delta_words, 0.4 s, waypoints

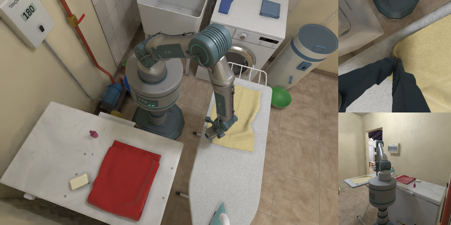R 272 1037 299, -1 100 0, 89 0 45, 2. Camera 1092, 2 92 39, 100 -2 0

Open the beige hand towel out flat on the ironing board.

R right 0 tipaway 0 open 41
